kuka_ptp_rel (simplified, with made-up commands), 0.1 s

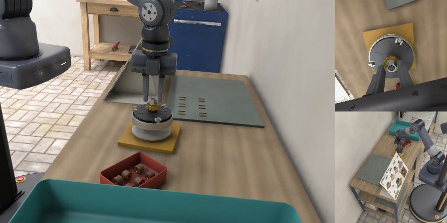R joints 10 51 75 0 53 -112, 570 -92 125, 0 0 -100, 98 21 0, 26. Torso joints 587. Base. Camera 796 -797 445, -22 87 -44, 96 28 7

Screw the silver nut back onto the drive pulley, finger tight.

PTP_REL {A1 0.01, A2 -0.01, A3 -0.02, A4 -0.01, A5 0.08, A6 -2.67}
GRIP(0.4)
